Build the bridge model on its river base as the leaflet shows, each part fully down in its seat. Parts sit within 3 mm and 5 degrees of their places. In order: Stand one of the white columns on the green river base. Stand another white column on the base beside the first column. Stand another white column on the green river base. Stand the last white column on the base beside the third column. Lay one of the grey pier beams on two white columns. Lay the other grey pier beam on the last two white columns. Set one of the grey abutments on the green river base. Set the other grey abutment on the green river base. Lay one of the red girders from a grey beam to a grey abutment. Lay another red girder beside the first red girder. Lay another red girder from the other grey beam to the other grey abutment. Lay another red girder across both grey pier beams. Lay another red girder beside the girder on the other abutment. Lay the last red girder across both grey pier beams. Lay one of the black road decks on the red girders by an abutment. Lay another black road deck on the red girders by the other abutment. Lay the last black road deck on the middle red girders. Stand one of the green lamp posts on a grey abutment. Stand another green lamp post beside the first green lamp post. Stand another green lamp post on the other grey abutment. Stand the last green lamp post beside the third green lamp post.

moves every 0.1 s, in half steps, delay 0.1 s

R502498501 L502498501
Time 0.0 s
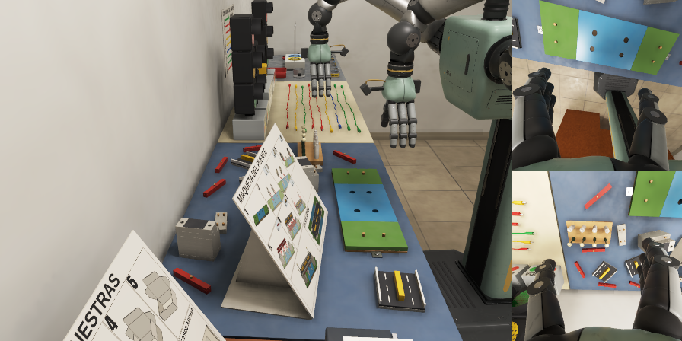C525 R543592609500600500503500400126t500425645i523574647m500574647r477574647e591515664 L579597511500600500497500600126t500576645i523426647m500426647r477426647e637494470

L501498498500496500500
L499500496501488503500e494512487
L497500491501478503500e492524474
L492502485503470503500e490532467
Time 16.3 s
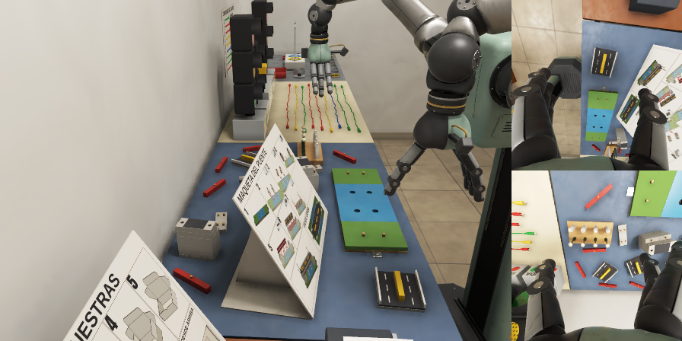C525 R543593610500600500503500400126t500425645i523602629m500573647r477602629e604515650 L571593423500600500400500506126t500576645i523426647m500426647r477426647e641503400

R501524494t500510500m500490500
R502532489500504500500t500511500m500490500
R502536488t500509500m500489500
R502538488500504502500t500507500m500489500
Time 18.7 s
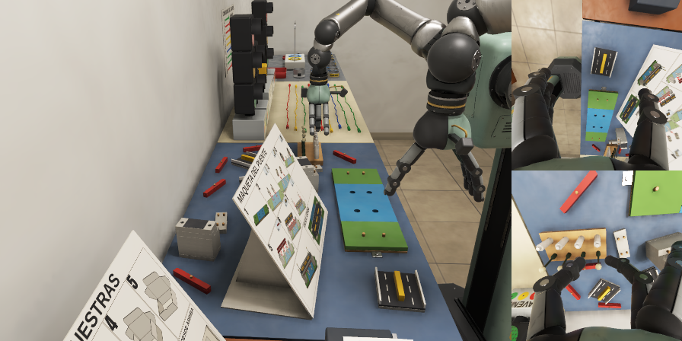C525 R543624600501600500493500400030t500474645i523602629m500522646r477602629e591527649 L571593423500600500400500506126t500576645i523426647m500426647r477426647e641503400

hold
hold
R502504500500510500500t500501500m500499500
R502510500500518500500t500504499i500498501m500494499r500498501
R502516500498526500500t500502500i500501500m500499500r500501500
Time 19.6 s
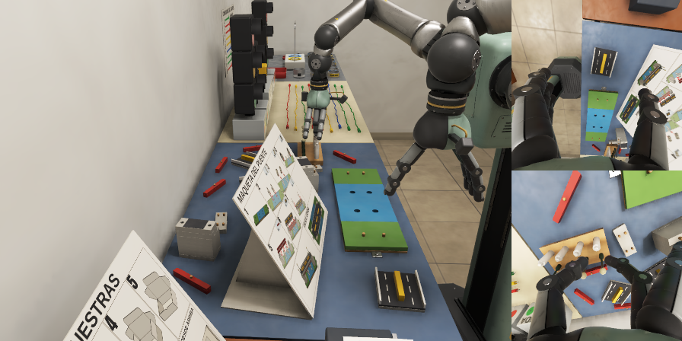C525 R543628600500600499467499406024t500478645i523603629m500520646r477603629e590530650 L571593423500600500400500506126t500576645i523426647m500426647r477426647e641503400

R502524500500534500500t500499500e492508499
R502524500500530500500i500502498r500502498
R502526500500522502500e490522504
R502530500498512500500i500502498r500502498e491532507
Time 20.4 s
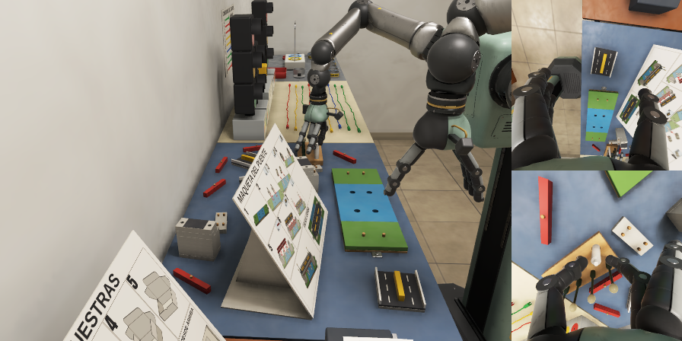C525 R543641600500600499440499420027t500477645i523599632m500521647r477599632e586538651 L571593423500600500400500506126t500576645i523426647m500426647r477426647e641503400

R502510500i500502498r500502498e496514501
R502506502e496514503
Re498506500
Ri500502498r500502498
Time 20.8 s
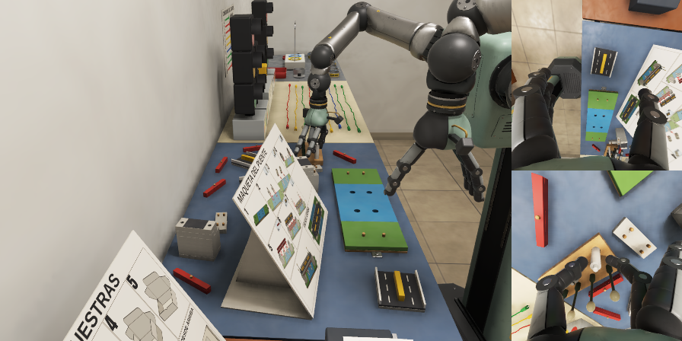C525 R543644600500600499440499420027t500477645i523601631m500521647r477601631e586541651 L571593423500600500400500506126t500576645i523426647m500426647r477426647e641503400

Ri500503497r500503497
hold
R502498500
Rt500503500i500502498m500496500r500502498
Rt500505500m500494500
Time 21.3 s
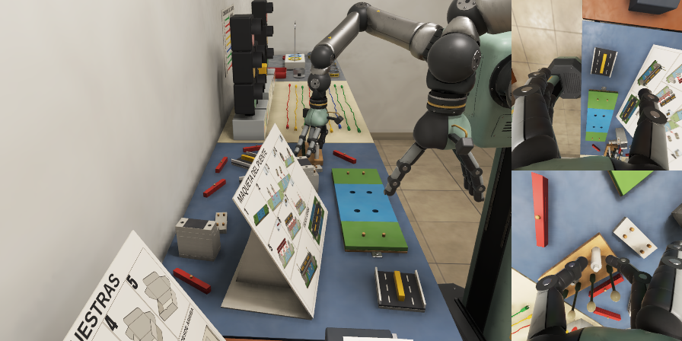C525 R543644600500600499440499420026t500477645i523600631m500521647r477600631e586541651 L571593423500600500400500506126t500576645i523426647m500426647r477426647e641503400

hold
Rt500504500m500494499
Rt500504500m500494499
Rt500504500m500494500
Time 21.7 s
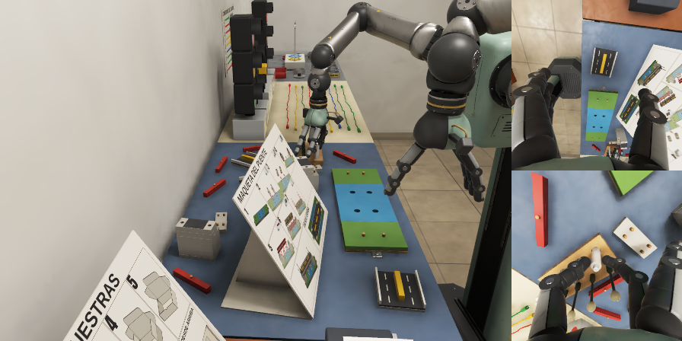C525 R543644600500600499440499420014t500482645i523600632m500514647r477600632e586541651 L571593423500600500400500506126t500576645i523426647m500426647r477426647e641503400

Rt500502500m500498500
Rt500504498i500502498m500494497r500502498
Rt500508496i500499501m500486493r500499501
Rt500512495i500496504m500481491r500496504
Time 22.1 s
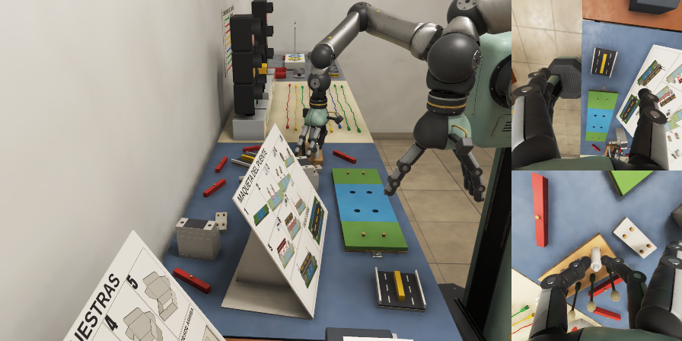C525 R543644600500600499440499420011t500483644i523599632m500512646r477599632e586541651 L571593423500600500400500506126t500576645i523426647m500426647r477426647e641503400

Ri500493505r500493505
Ri500493505r500493505
Ri500493505r500493505
Ri500493504r500493504
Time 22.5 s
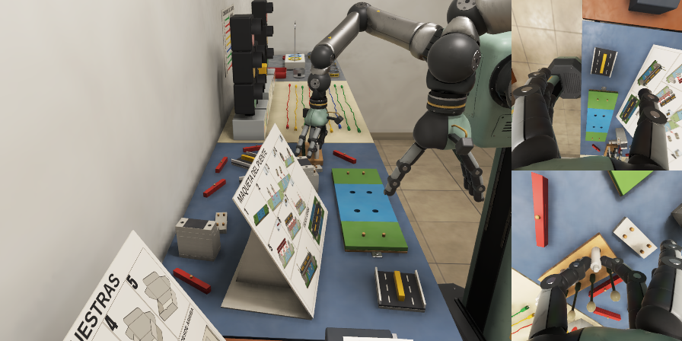C525 R543644600500600499440499420010t500484644i523592638m500512646r477592638e586541651 L571593423500600500400500506126t500576645i523426647m500426647r477426647e641503400

Ri500493504r500493504
R502494500
R500488500i500494503r500494503
R500480500i500494503r500494503
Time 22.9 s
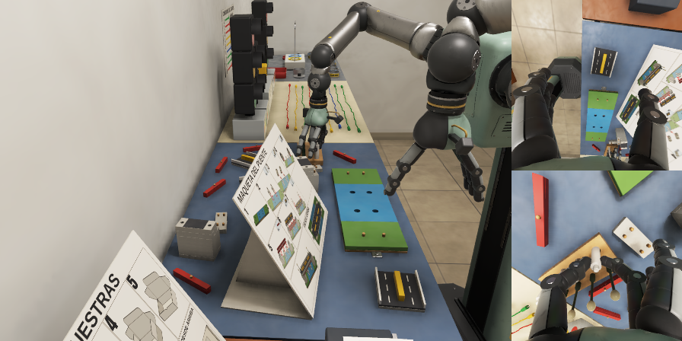C525 R543643600499600499440499420010t500484644i523585641m500512646r477585641e586541651 L571593423500600500400500506126t500576645i523426647m500426647r477426647e641503400

R502474500
R504470499i500495502r500495502
R502468500
R505466495500498500500
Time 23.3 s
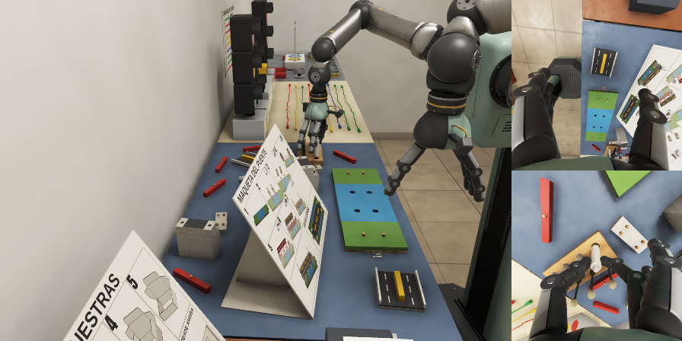C525 R543637599499600499440499420010t500484644i523579644m500512646r477579644e587539652 L571593423500600500400500506126t500576645i523426647m500426647r477426647e641503400

R511462482500494500500
R517464469502492500500
R523470456502490500500
R524480448500488498500e480476475
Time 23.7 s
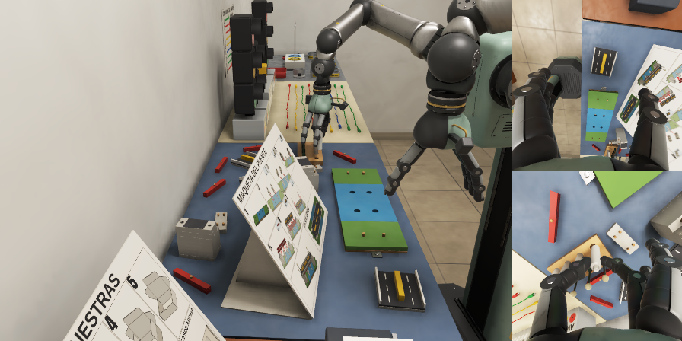C525 R545630594499600499444499417010t500484644i523578645m500512646r477578645e588536651 L571593423500600500400500506126t500576645i523426647m500426647r477426647e641503400

R524488446500490498500
R519494442500492500500
R517498443500494500500
R519500442500494500500
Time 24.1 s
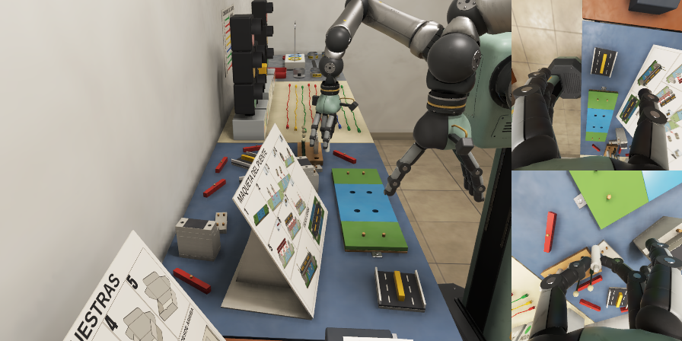C525 R550628582500600500450500413010t500484644i523578645m500512646r477578645e582531644 L571593423500600500400500506126t500576645i523426647m500426647r477426647e641503400

R519500440498494500500
R519500440498494500500e467488457
R519502442e466486453
R517502441500496500500e466490451
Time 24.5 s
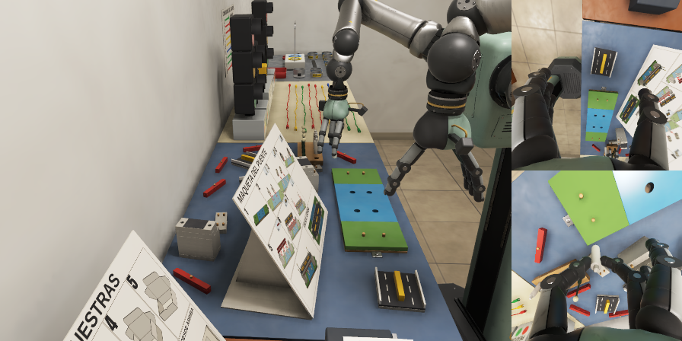C525 R554628569500600500454500411010t500484644i523578645m500512646r477578645e575529635 L571593423500600500400500506126t500576645i523426647m500426647r477426647e641503400

R517502441500494500500e467494448
R517502441498494500500e469494448
R519500440498494500500
R519500442500494500500
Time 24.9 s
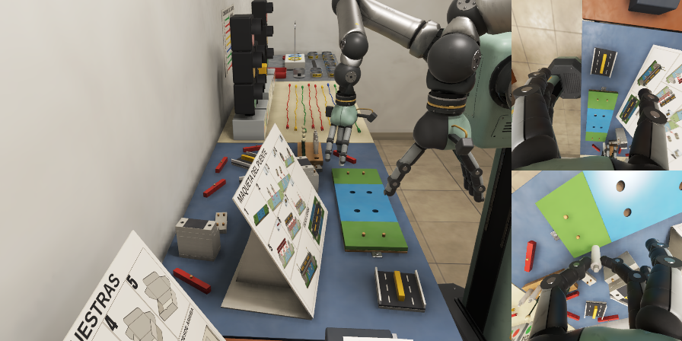C525 R557629555500600499457499410010t500484644i523578645m500512646r477578645e567527624 L571593423500600500400500506126t500576645i523426647m500426647r477426647e641503400

R517502443500494500500
R514506445498496500500
R512514447498496500500
R509522456
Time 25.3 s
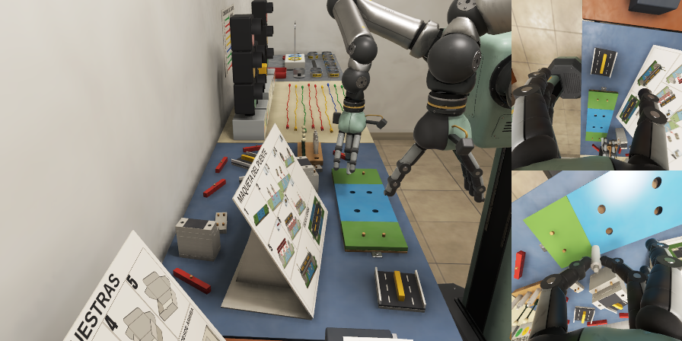C525 R561630543500600499461499408010t500484644i523578645m500512646r477578645e562527611 L571593422500600500400500506126t500576645i523426647m500426647r477426647e641503400

R505526465
R502522473
R501516482e492506475
R502510489
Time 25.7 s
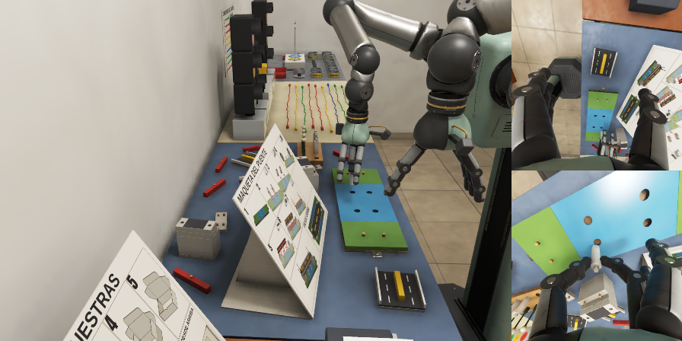C525 R561635535500600499461499408010t500484644i523578645m500512646r477578645e557530602 L571593422500600500400500506126t500576645i523426647m500426647r477426647e641503400

hold
hold
hold
hold
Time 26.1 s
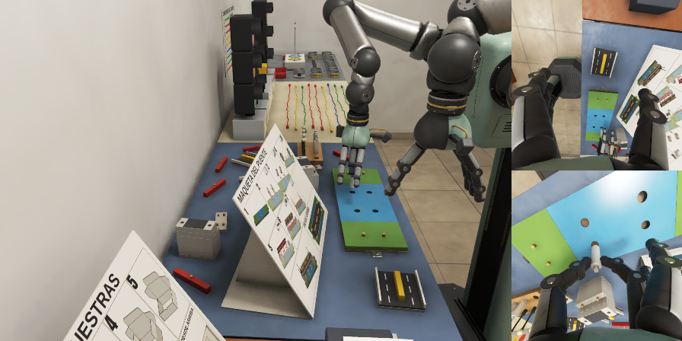C525 R561636534500600499461499408010t500484644i523578645m500512646r477578645e557530599 L571593422500600500400500506126t500576645i523426647m500426647r477426647e641503400

hold
R501498504
hold
hold
hold
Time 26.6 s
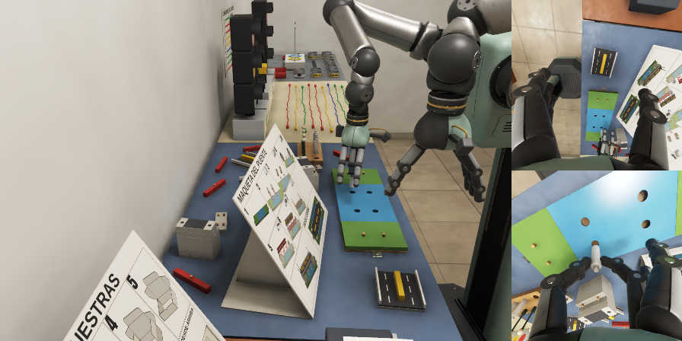C525 R561636534500600499461499408010t500484644i523578645m500512646r477578645e557530600 L571593422500600500400500506126t500576645i523426647m500426647r477426647e641503400

R502504502
R503508504498500500500
R503512504
R503516506496500499500
R505514503
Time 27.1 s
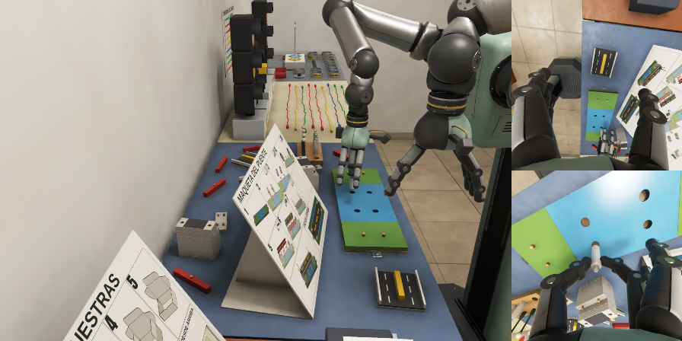C525 R561638535500600499461498408010t500484644i523578645m500512646r477578645e556532600 L571593422500600500400500506126t500576645i523426647m500426647r477426647e641503400

R503506504
R502502502
hold
hold
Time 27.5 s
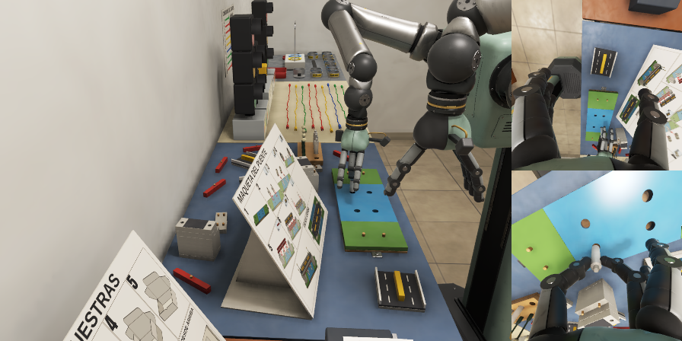C525 R562640535500600497461497408010t500484644i523578645m500512646r477578645e556534602 L571593423500600500400500506126t500576645i523426647m500426647r477426647e641503400

R500498502
hold
R502502502
R504506499
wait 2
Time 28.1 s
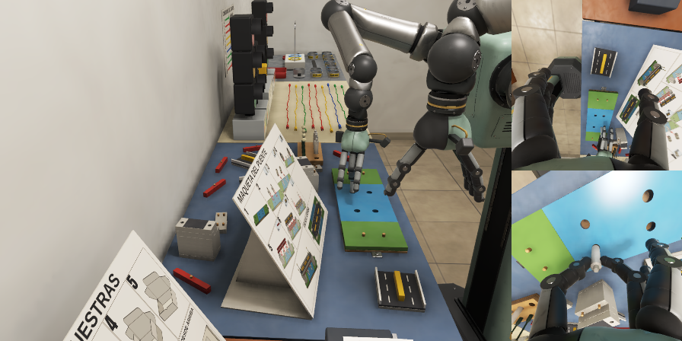C525 R562641535500600497461497408010t500484644i523578645m500512646r477578645e556534601 L571593423500600500400500506126t500576645i523426647m500426647r477426647e641503400

hold
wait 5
R500502502
R500504502
R502504502
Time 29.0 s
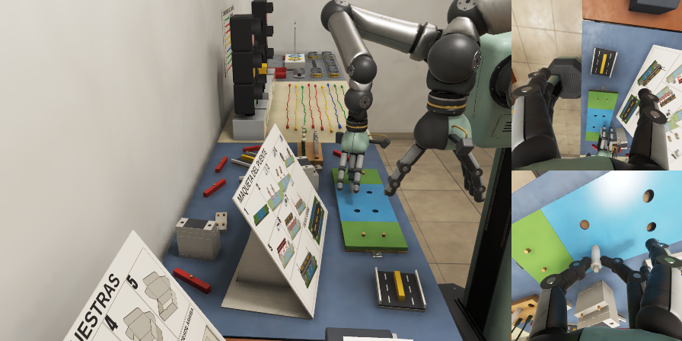C525 R562641535500600497461497408010t500484644i523578645m500512646r477578645e556534601 L571593422500600500400500506126t500576645i523426647m500426647r477426647e641503400

R502504502
R502504502
R502504502
R502506502
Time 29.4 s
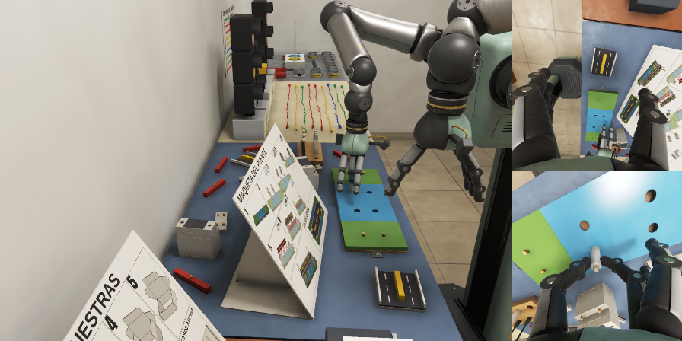C525 R562643535500600497461498408010t500484644i523578645m500512646r477578645e555535601 L571593422500600500400500506126t500576645i523426647m500426647r477426647e641503400

R500506502
R500504502
R502504502
hold
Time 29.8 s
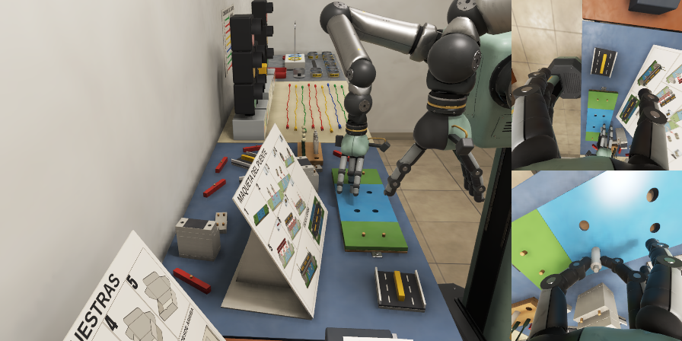C525 R562644535500600497461497408010t500484644i523578645m500512646r477578645e555536601 L571593422500600500400500506126t500576645i523426647m500426647r477426647e641503400

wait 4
R502504502
R502506502
R502508502
R502510502
hold
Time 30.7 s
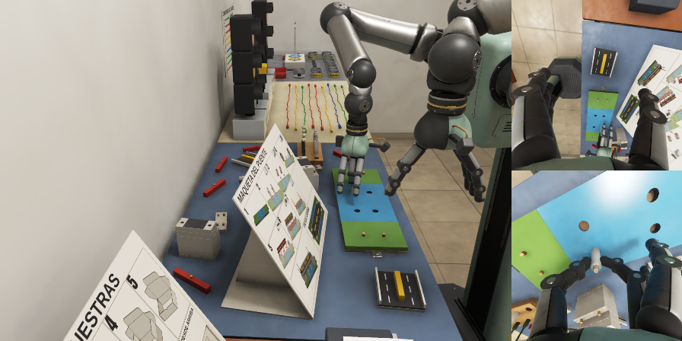C525 R562644534500600497461497408010t500484644i523578645m500511645r477578645e555537601 L571593422500600500400500506126t500576645i523426647m500426647r477426647e641503400

hold
hold
Rt500512495m500485493
R502500502
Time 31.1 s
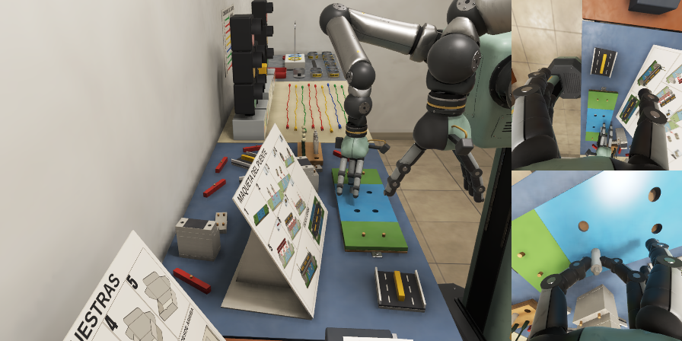C525 R562645534500600497461497408008t500484644i523578645m500510645r477578645e555537600 L571593422500600500400500506126t500576645i523426647m500426647r477426647e641503400

hold
hold
Rt500506498m500492497
Rt500499500m500499500
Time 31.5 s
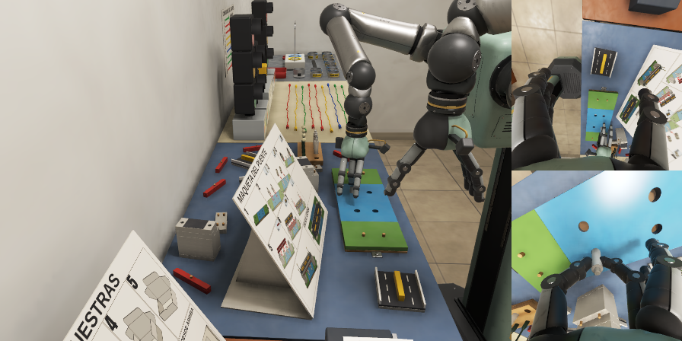C525 R562645534500600497461497408007t500485644i523578645m500510645r477578645e555537600 L571593422500600500400500506126t500576645i523426647m500426647r477426647e641503400

Rm500501500
Rt500499500
Rt500499500
Rt500499500m500501500
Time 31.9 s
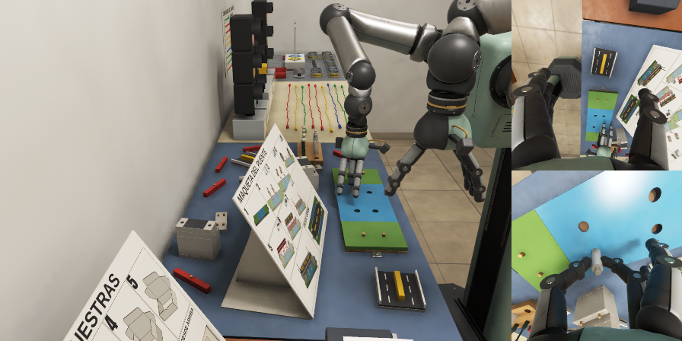C525 R562645535500600497461497408010t500484644i523578645m500512646r477578645e555537600 L571593422500600500400500506126t500576645i523426647m500426647r477426647e641503400

Rt500495500i500502499m500505500r500502499
Rt500493500i500512494m500508500r500512494
Rt500494501i500517491m500508501r500517491
Rt500497501
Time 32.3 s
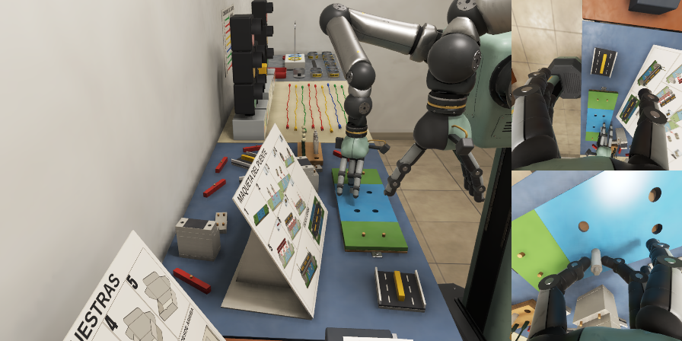C525 R562645534500600497461497408017t500480644i523580644m500515645r477580644e555538600 L571593422500600500400500506126t500576645i523426647m500426647r477426647e641503400

Ri500513491r500513491
Ri500510492r500510492
R502490502
R502476502
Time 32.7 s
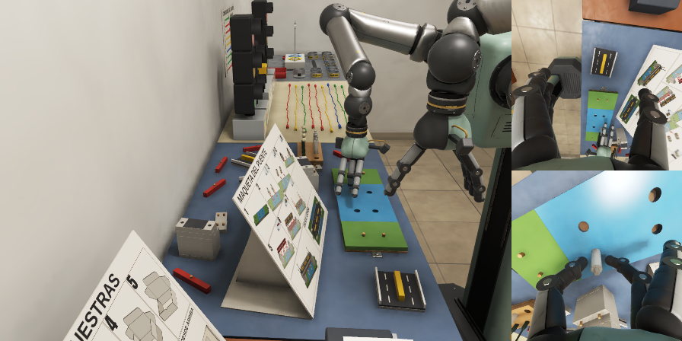C525 R562645534500600497461497408025t500477645i523598633m500520646r477598633e555538600 L571593422500600500400500506126t500576645i523426647m500426647r477426647e641503400

R502462502i500502498r500502498
R502452502e513464506
R503452506i500501499r500501499
R502460512502502500500
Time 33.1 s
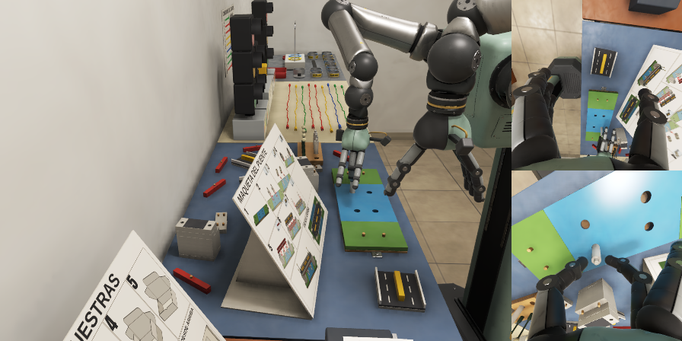C525 R562638535500600497461497408025t500477645i523602630m500520646r477602630e557532602 L571593423500600500400500506126t500576645i523426647m500426647r477426647e641503400

R498464525502504500500
R498462539504506499500
R496468551504506499500
R489482560502506500500
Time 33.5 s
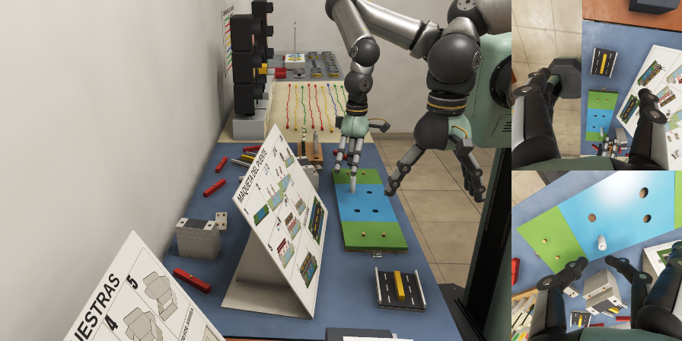C525 R561629539500600499459499409025t500477645i523603629m500520646r477603629e560527607 L571593422500600500400500506126t500576645i523426647m500426647r477426647e641503400

R485494569500506500500
R485500571500506500500e530502564
R487500569500506500500
R486498567500506502500
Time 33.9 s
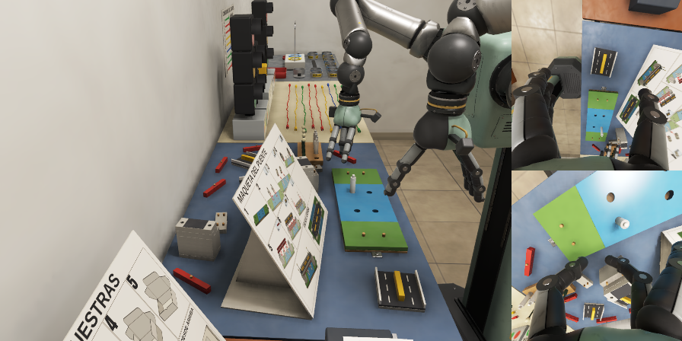C525 R558627555500600499454499411025t500477645i523603629m500520646r477603629e568527625 L571593423500600500400500506126t500576645i523426647m500426647r477426647e641503400

R485498569500506502500
R487498569502506500500
R487498569502506500500
R487498569500506500500e540508548
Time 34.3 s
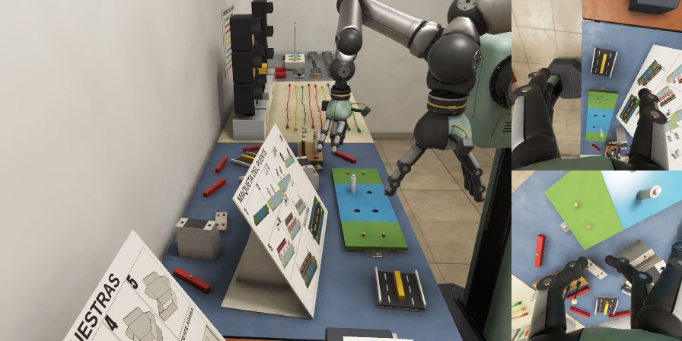C525 R555627568500600499451499413025t500477645i523603629m500520646r477603629e574529634 L571593423500600500400500506126t500576645i523426647m500426647r477426647e641503400

R487498569500508500500e542508546
R487498571500508500500e539512542
R487498571500506500500
R485498569502506502500
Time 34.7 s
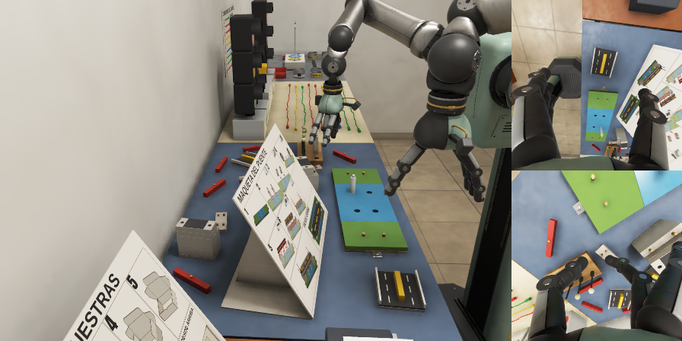C525 R551627584500600499446499416025t500477645i523603629m500520646r477603629e583531645 L571593423500600500400500506126t500576645i523426647m500426647r477426647e641503400

R484498567502506502500
R485498569500506500500
R484504565500506500500
R485516561
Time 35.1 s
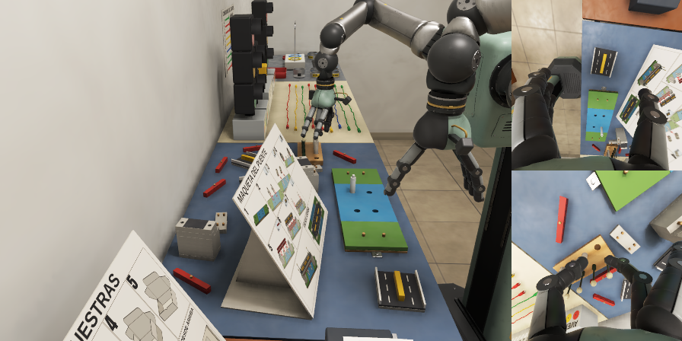C525 R547627599500600499442499418025t500477645i523603629m500520646r477603629e592535654 L571593423500600500400500506126t500576645i523426647m500426647r477426647e641503400

R485530549502502500500e510514511
R490544536e501514504
R493550519e494518501
R497550509e490518500
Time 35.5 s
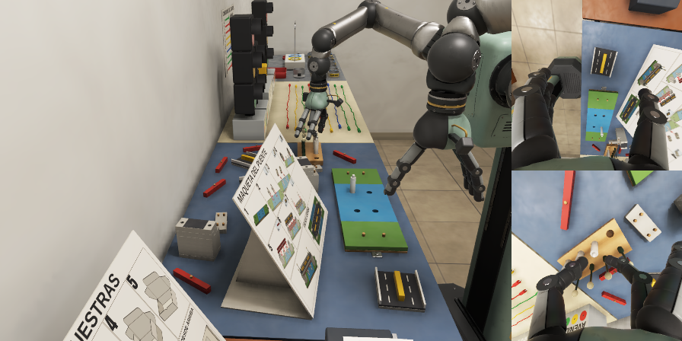C525 R544633610501600499441500420025t500477645i523603629m500520646r477603629e595539657 L571593423500600500400500506126t500576645i523426647m500426647r477426647e641503400

R500540502
R502530500
R502518500
hold
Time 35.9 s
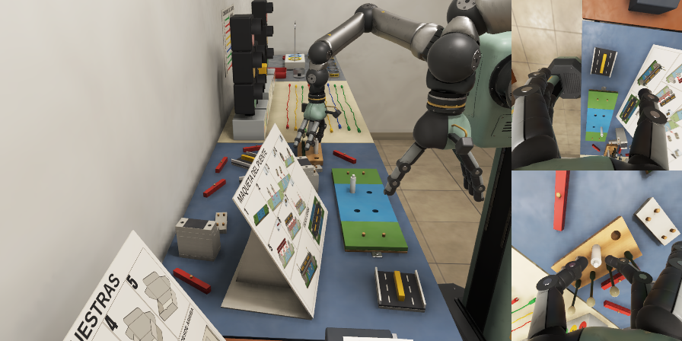C525 R543643611501600500441500419025t500477645i523603629m500520646r477603629e593543656 L571593423500600500400500506126t500576645i523426647m500426647r477426647e641503400

hold
hold
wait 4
R502498498
hold
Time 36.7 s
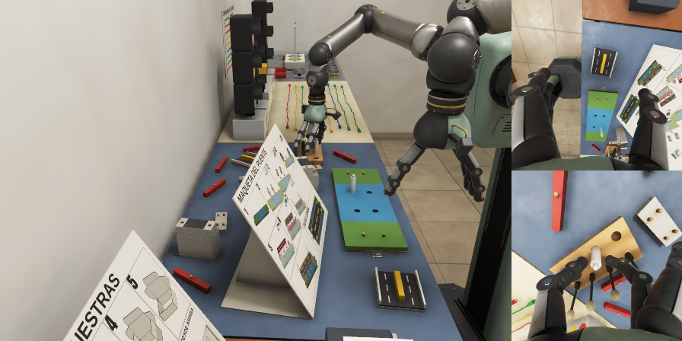C525 R543644611500600499441500420025t500477645i523603629m500520646r477603629e593543656 L571593423500600500400500506126t500576645i523426647m500426647r477426647e641503400

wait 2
R504498497t500503500m500497500
R506498497t500505500m500495500
hold
Rt500505500m500495500
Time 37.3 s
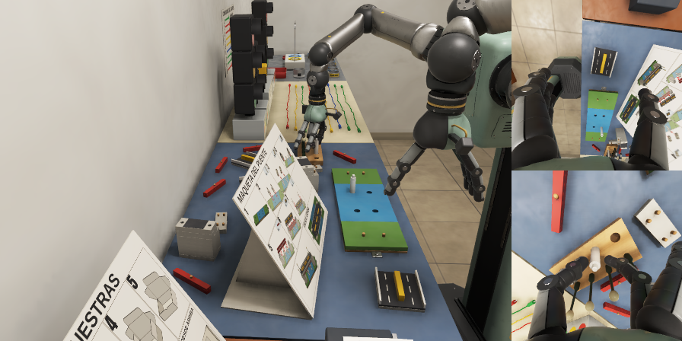C525 R544644610500600499441500419022t500479645i523603629m500518647r477603629e593543656 L571593423500600500400500506126t500576645i523426647m500426647r477426647e641503400

Rt500505500m500495500
Rt500505500m500495500
R502498500t500501500m500499500
R502492500t500504498i500498501m500492497r500498501
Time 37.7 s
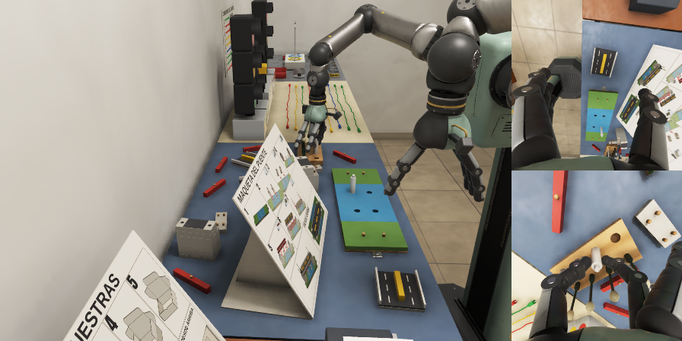C525 R544643610500600499441500419013t500484645i523603629m500514647r477603629e593543656 L571593423500600500400500506126t500576645i523426647m500426647r477426647e641503400

R502486500t500509496i500494505m500485493r500494505
R502478500t500512494i500494505m500480490r500494505
R502472500t500512495i500494505m500482491r500494505
R502466500t500512495i500494505m500481492r500494505
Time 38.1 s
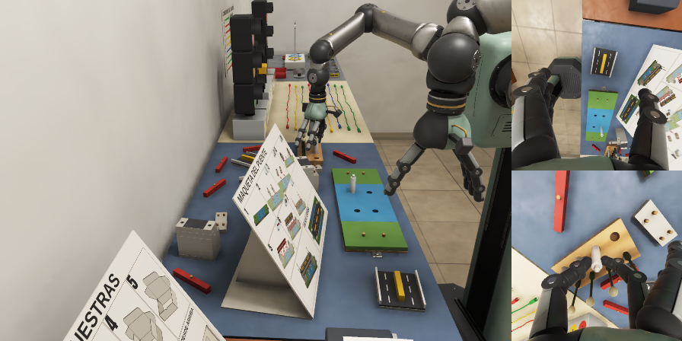C525 R544641610500600499441500419011t500485644i523598632m500513646r477598632e593542657 L571593423500600500400500506126t500576645i523426647m500426647r477426647e641503400

R504464497i500493505r500493505
R514462484500496500500i500493504r500493504
R524458470500492500500i500493504r500493504e503476495
R532462458500490500500i500493504r500493504
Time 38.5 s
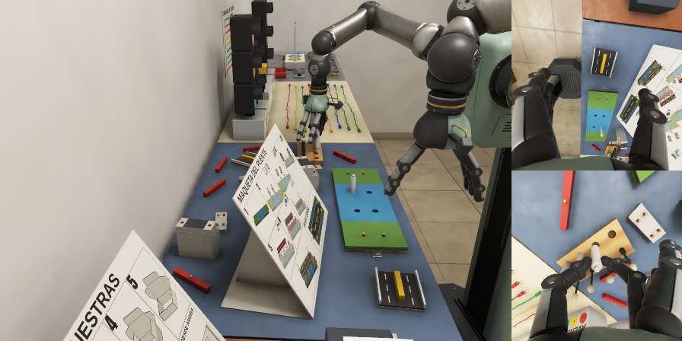C525 R545633609500600499442499419010t500485644i523591638m500513646r477591638e595540657 L571593423500600500400500506126t500576645i523426647m500426647r477426647e641503400

R537470450500490500500i500493504r500493504
R535482442500490500500
R531492438500492500500i500493503r500493503
R528498435500494498500
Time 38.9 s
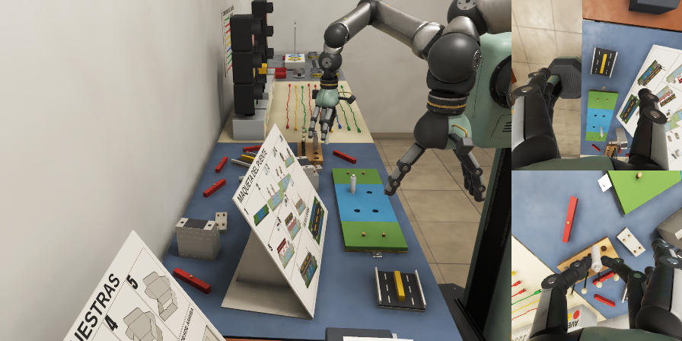C525 R552627598499600500448499415010t500485644i523583642m500513646r477583642e594536655 L571593423500600500400500506126t500576645i523426647m500426647r477426647e641503400

R528502435500496498500e460478464
R526502435500496500500e460478462
R526502433498496500500e459482458
R526502433498494500500
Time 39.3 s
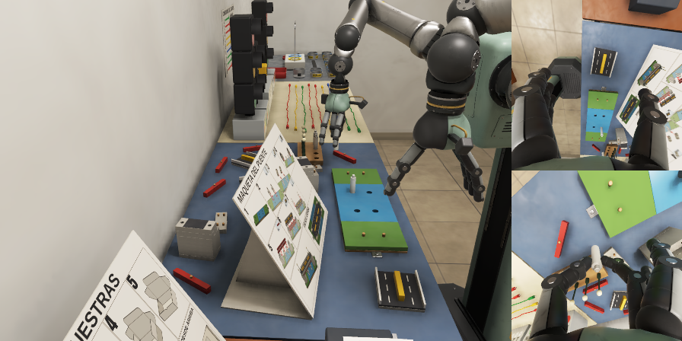C525 R558627584500600500451500413010t500485644i523579644m500512646r477579644e585531647 L571593423500600500400500506126t500576645i523426647m500426647r477426647e641503400

R524502435500494500500
R524502433500496500500
R526502433498496500500
R526500433498494500500e462486441
